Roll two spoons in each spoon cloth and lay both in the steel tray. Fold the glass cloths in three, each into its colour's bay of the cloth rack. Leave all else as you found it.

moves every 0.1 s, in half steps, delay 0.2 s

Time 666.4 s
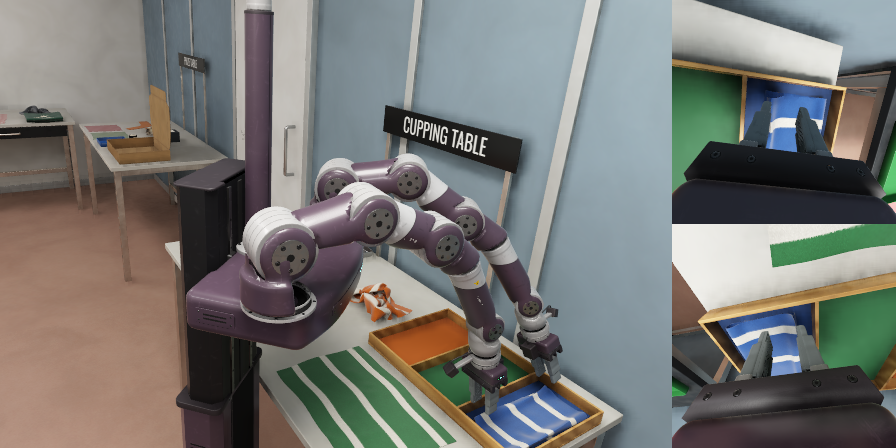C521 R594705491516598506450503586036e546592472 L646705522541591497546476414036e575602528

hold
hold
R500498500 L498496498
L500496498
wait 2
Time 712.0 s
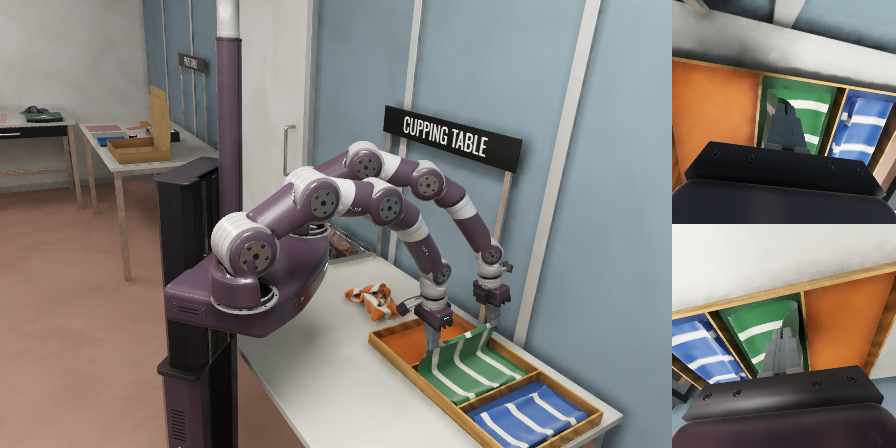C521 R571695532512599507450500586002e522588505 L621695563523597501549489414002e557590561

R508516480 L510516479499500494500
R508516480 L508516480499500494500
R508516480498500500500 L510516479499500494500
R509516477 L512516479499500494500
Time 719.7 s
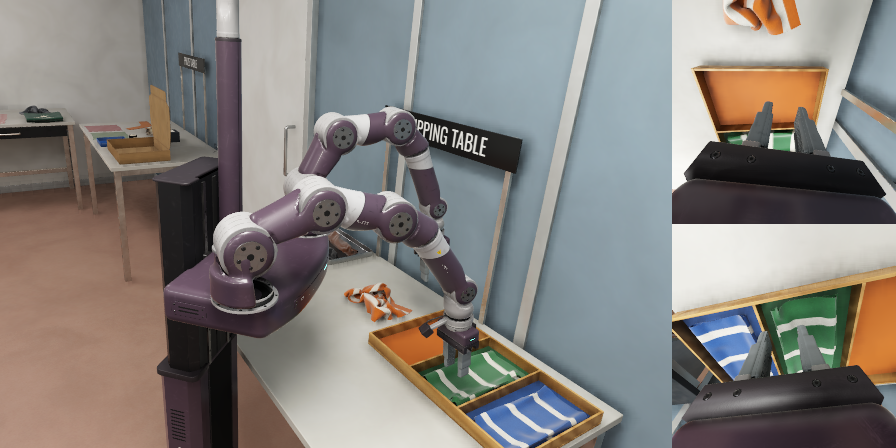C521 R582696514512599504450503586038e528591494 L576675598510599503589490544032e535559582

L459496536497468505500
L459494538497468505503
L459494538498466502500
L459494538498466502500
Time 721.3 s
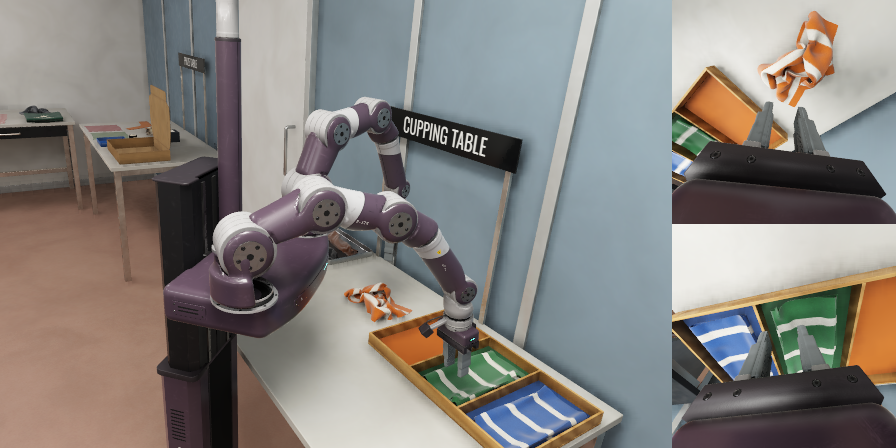C521 R582696514512599504450503586038e528591494 L550673624500600500534501594031e523556598

R496496493500504500500
R495496489502510502500
R497494484502516502500
R496494480500520502503
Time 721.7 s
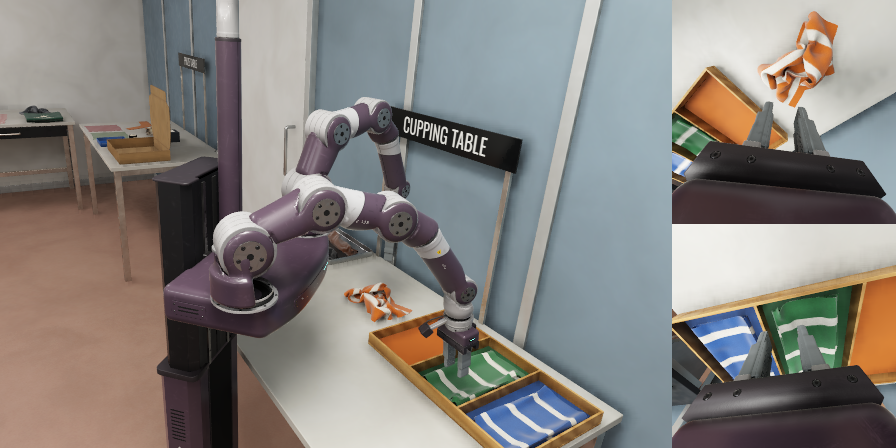C521 R582696512511599504453502588038e529590493 L550673623500600500534500594031e523556598

R493492477500526502500
R492490471503530503500
R493490469503532503500
R491490469501532504503
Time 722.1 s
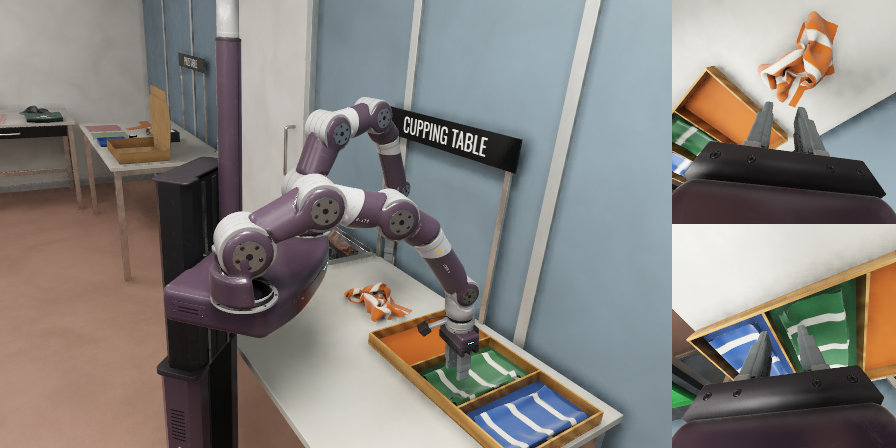C521 R581695507510599503470500596038e529588491 L550673623500600500534500594031e523556598

R492490471501532504503
R492490471501532504494
R491492469500532502500
R491490469500532502500
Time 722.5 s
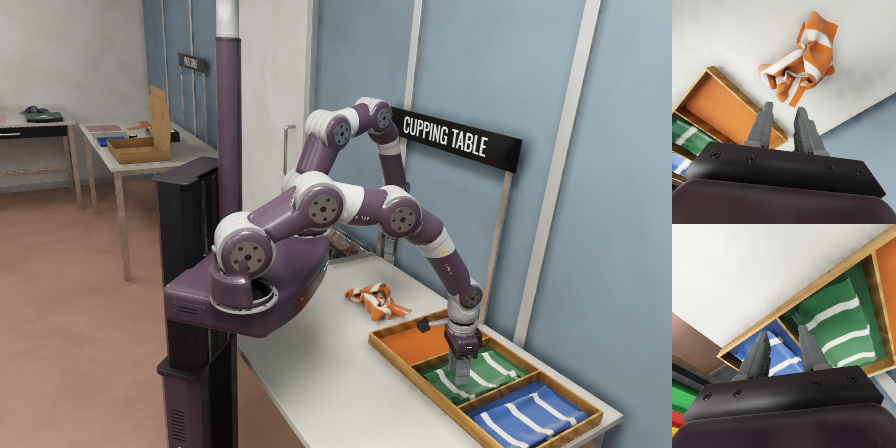C521 R580693501508600502495498600035e529585487 L550673623500600500534500594031e523556598

R491490469501532504500
R491492469501532504500
R492490471500532502500
R492490471500532502503
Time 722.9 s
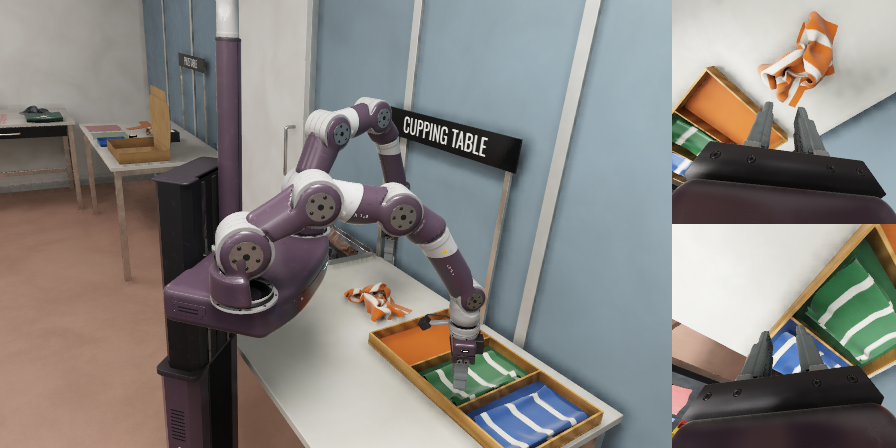C521 R578691494506600501521498598035e529583484 L550673623500600500534500594031e523556598

R492490471501532504500
R494490471501532504495
R493490469500532502500
R493492469500532502500
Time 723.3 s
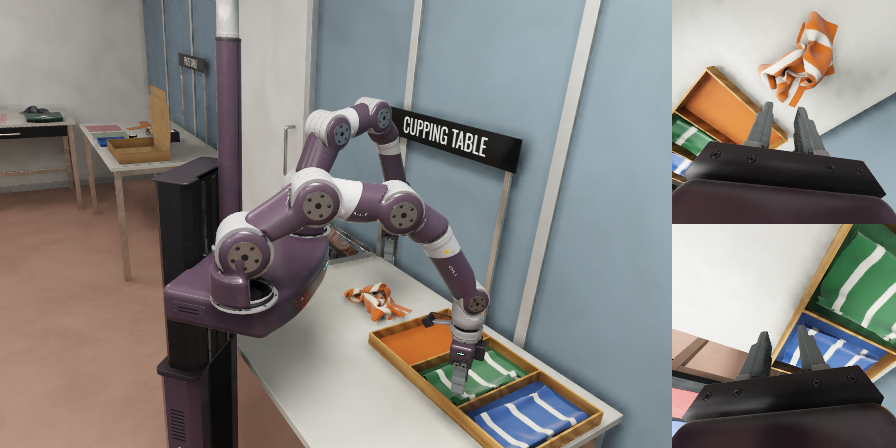C521 R577690488504600500544498590033e529580480 L550673623500600500534500594031e523556598

R493492469500532502500
R493490469500530502500
R492492471500528502500
R492494475500526502503
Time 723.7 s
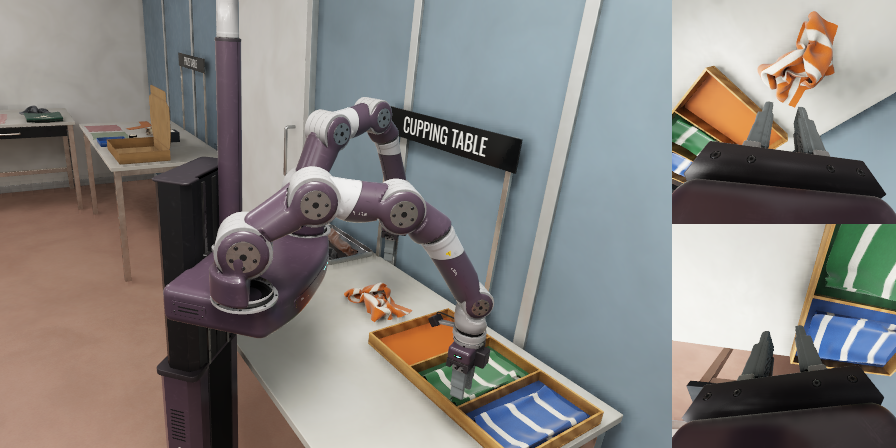C521 R576688480502600500567499574033e529578476 L550673623500600500534500594031e523556598

R493494479500520502500
R494492483498516502495
R495494489498512502500
R496496491500508500500
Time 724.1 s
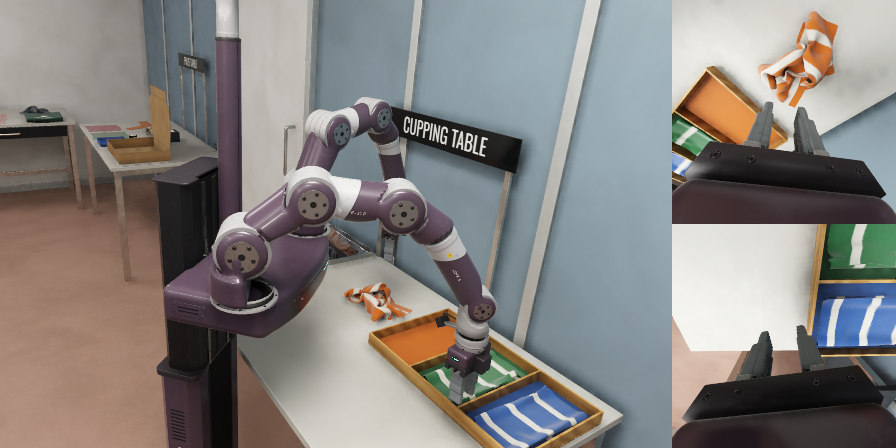C521 R575687476500600500578500563031e529577473 L550673623500600500534500594031e523556598

hold
R498498498500502500500
R498498498
hold
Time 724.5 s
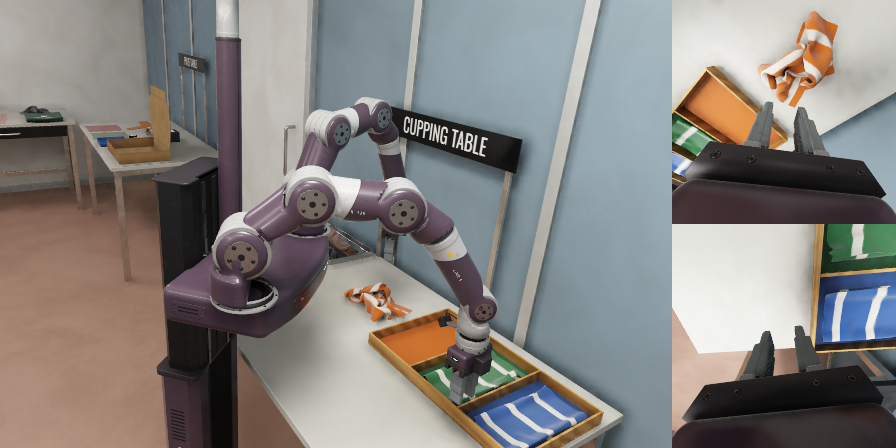C521 R575687476500600500579500561031e529577473 L550673623500600500534500594031e523556598

hold
hold
B499502502
B496507506
B492515513
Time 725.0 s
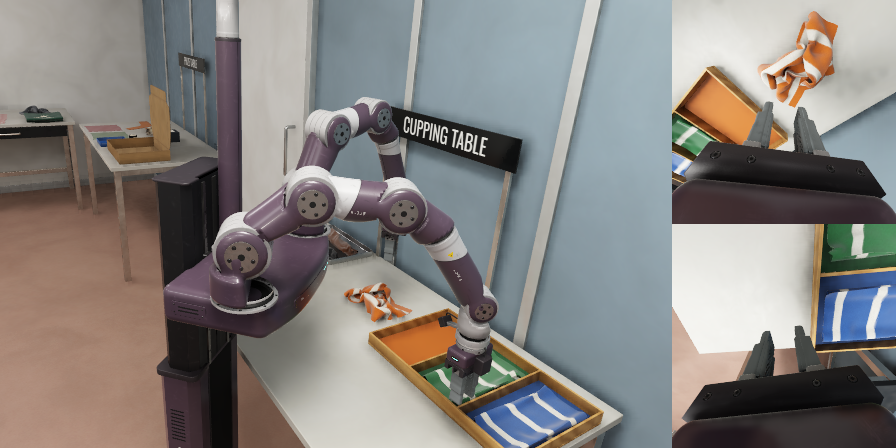C521 R575687476500600500579500561031e529577473 L549673624500600500533500594031e523556599

B488523521
B484530527
B480537533
B476543538
